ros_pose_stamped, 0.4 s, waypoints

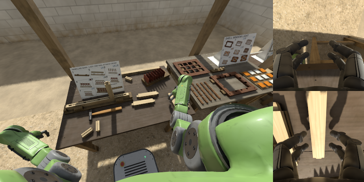R 481 -472 783, 0 0 -100, 0 100 0, 56, tips 19 -36 147, 18 36 147, -18 36 147, -18 -36 147. L 401 605 757, 9 12 -99, 100 0 9, 50, tips 18 33 147, 18 -33 146, -18 -33 146, -18 33 147. Base. Head -14 53. Camera 105 -18 1539, 59 -15 -80, -24 -97 0
right_pose: {position: {x: 0.4809, y: -0.4720, z: 0.7832}, orientation: {x: -0.001, y: -1.000, z: -0.002, w: 0.002}}
right_gripper: {position: 0.0558}
right_thumb: {thumb_x: 0.0187, thumb_y: -0.0356, thumb_z: 0.1469}
right_index: {index_x: 0.0184, index_y: 0.0362, index_z: 0.1469}
right_middle: {middle_x: -0.0184, middle_y: 0.0359, middle_z: 0.1467}
right_ring: {ring_x: -0.0184, ring_y: -0.0357, ring_z: 0.1467}
left_pose: {position: {x: 0.4014, y: 0.6054, z: 0.7574}, orientation: {x: -0.702, y: -0.708, z: -0.073, w: 0.010}}
left_gripper: {position: 0.0500}
left_thumb: {thumb_x: 0.0184, thumb_y: 0.0330, thumb_z: 0.1466}
left_index: {index_x: 0.0184, index_y: -0.0330, index_z: 0.1463}
left_middle: {middle_x: -0.0184, middle_y: -0.0329, middle_z: 0.1464}
left_ring: {ring_x: -0.0184, ring_y: 0.0331, ring_z: 0.1465}
base: {forward: 0.0000, left: 0.0000, turn_left: 0.000}
head: {pan: -0.247, tilt: 0.919}

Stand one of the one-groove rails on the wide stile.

right_pose: {position: {x: 0.4816, y: -0.4721, z: 0.7568}, orientation: {x: -0.001, y: -1.000, z: 0.000, w: 0.000}}
right_gripper: {position: 0.0560}
right_thumb: {thumb_x: 0.0186, thumb_y: -0.0356, thumb_z: 0.1469}
right_index: {index_x: 0.0184, index_y: 0.0364, index_z: 0.1471}
right_middle: {middle_x: -0.0184, middle_y: 0.0361, middle_z: 0.1470}
right_ring: {ring_x: -0.0184, ring_y: -0.0359, ring_z: 0.1467}
left_pose: {position: {x: 0.4018, y: 0.6055, z: 0.7571}, orientation: {x: -0.702, y: -0.708, z: -0.073, w: 0.010}}
left_thumb: {thumb_x: 0.0184, thumb_y: 0.0329, thumb_z: 0.1466}
left_index: {index_x: 0.0184, index_y: -0.0331, index_z: 0.1462}
left_middle: {middle_x: -0.0184, middle_y: -0.0331, middle_z: 0.1463}
left_ring: {ring_x: -0.0184, ring_y: 0.0335, ring_z: 0.1465}
